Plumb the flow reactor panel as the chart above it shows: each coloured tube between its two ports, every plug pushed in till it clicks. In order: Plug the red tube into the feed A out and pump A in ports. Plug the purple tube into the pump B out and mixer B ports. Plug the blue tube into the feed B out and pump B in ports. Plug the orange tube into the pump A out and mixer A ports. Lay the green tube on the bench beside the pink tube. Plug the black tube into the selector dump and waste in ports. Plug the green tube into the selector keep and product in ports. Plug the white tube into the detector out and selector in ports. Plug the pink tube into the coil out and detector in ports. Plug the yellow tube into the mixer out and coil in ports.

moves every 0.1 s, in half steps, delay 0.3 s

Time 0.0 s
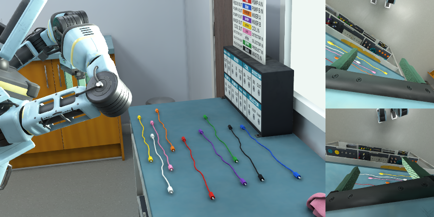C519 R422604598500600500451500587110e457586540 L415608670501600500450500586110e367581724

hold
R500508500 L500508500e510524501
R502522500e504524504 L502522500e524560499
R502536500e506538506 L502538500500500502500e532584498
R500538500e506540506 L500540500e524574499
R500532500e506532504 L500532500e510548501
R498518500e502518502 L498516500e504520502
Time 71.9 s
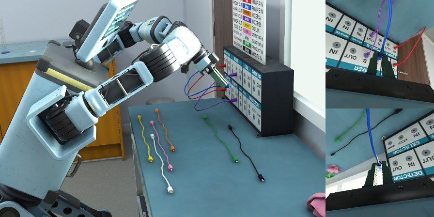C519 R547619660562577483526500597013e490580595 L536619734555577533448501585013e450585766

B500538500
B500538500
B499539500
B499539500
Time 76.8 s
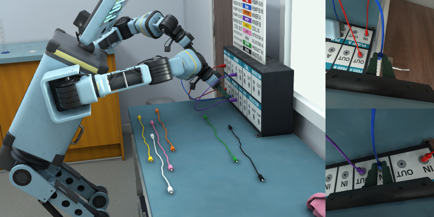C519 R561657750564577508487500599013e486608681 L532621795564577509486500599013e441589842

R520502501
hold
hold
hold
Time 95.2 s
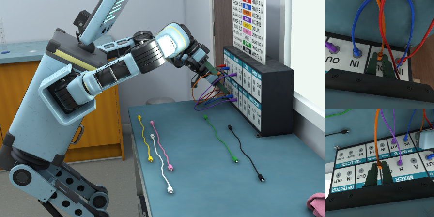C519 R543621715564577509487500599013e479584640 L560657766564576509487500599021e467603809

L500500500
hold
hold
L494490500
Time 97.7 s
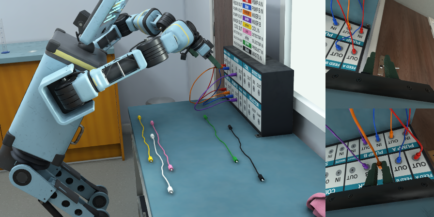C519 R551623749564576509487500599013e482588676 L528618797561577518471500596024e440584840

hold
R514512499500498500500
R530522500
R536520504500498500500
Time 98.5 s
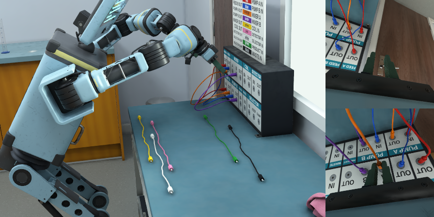C519 R557628749564577509485500599013e483593679 L528618797561577518471500596024e440584840

R518502501
R520502501
R524502501
hold
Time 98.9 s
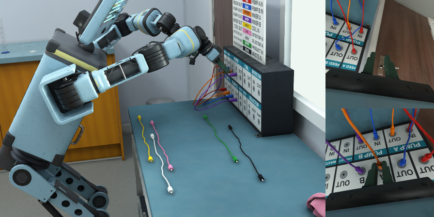C519 R561628750564576510485500599013e482595683 L528618797561577518471500596024e440584840

hold
hold
R506502498
R498502498
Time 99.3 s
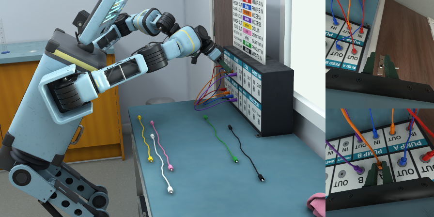C519 R563628750563577509485500599013e482596686 L528618797561577518471500596024e440584840

R496502498
hold
hold
R498502498500500502514
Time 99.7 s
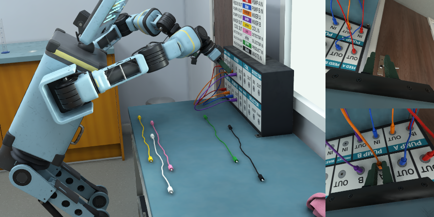C519 R563628750564576510485500599013e482595684 L528618797561577518471500596024e440584840

R498502498500500502511
hold
hold
hold
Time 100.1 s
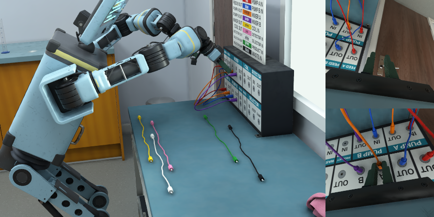C519 R562628750564576510485500599016e482595683 L528618797561577518471500596024e440584840

hold
R492490500 L500500502500496500500
R482480497500502500500 L498502506500490500500
R477476489500510498500 L495502510502480500500
R473480479500520498500 L493502514502472500500
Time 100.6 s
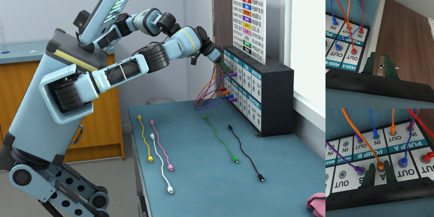C519 R562628750564576510485500599024e482595683 L528618797561577519471500596024e440584840

R476488471500528500500 L493504516500470500500
R478494467500534500500 L493506518500468500500
R480500465500538500500 L493504518500468500500
R478500463500540502500 L493502518502468500500
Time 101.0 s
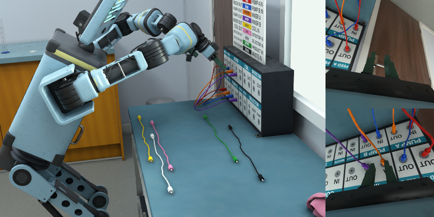C519 R557624747565576503495500600024e482591680 L527619799557577529455500589024e442583838

R476500465500538502500 L493504516502468500500
R476500465500538500500 L493504516500466498500
R478502465500538500500 L491504516500466500500
R476500465498538500500 L491504516502468500500
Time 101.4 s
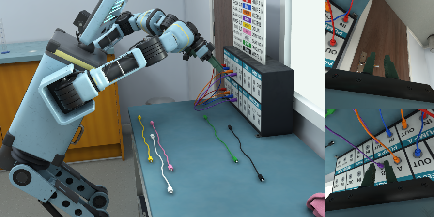C519 R552624739563576485524499597024e481588680 L526620803548577542435499576024e444582834

R476500465498538500500 L491504516502468500500e511492479
R476500465500538500500 L491504516500468500500
R476502467500538500500 L491502514500468500500
R476506469500538500500 L491504514500468500500
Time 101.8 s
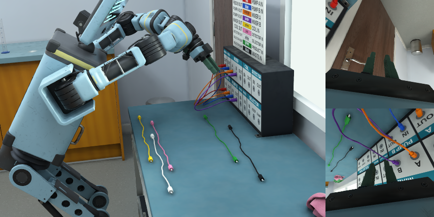C519 R546624731556576467551500586024e480587682 L524621806536577553418500557024e448581830

R476512471500538502500e497502510 L491504514500468500500
R478516471500538502500e495498514 L489504515502468500500
R479518475500538500500e493498516 L489504513502468500500
R479524477500536500500e497502518 L489504511500468500500
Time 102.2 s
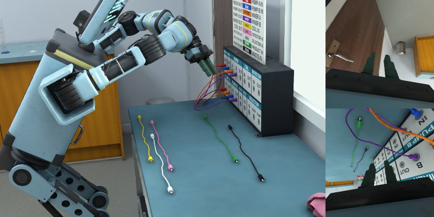C519 R541625723544576453574499567024e479587683 L522622810522577560406500535024e450581826

R481528479500536500500e497506518 L491504512500468500500e509496478
R481528479500538500500 L491504514502468500500e507490476
R481526481500536500500 L491502512502470498500e509496480
R483526481500534500500 L491502510500474498500
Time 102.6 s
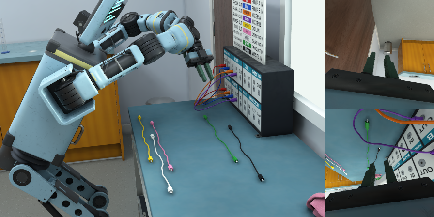C519 R536630718528577442590499543024e478587686 L520623813506577564401500510024e453582822

R487520487500526500500 L494504508500480500500
R492512492500516500500 L496502504500488500500
R496506496
hold
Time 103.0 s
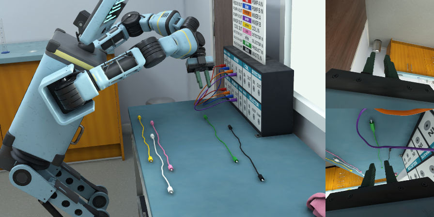C519 R532635714512577437598499518024e479591688 L518623815493576564401500489024e455581818

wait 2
B500499500
B500496500
B500492500
B500488500
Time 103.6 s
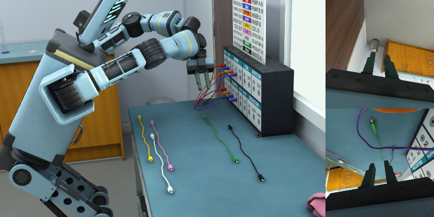C519 R532637713509577436599499513024e480592688 L517624815491576564401500485024e456582818

B500485500
B500483500
B500480500
B500477500
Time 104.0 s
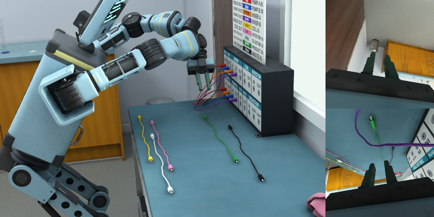C519 R532637710509577436599499513024e480592685 L518624813491576564401500485024e456582815

B500475500
B500473500
B500470501
B500468501
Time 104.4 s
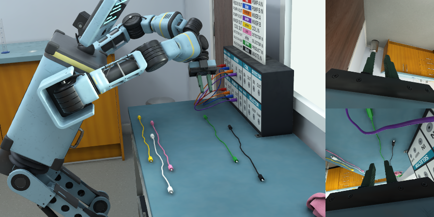C519 R533637702509577436599499513024e481592676 L519624804491576564401500485024e457582806

B500466500
B501465500
B501464500
B500463500
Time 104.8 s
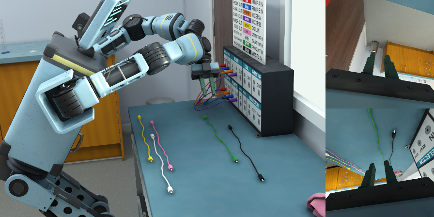C519 R535637689509577436599499514024e483592664 L521624791491576564401500485024e459582793

B500462500
B500462500
B500462500
B500461501
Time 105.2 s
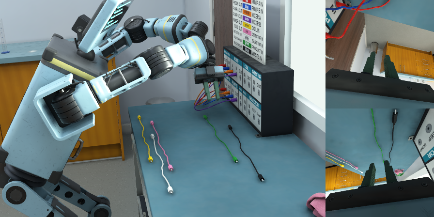C519 R538637673509577436599499514024e485592648 L523624775491576564401500485024e461582777

B500462501
B500463500
B500464500
B500465500
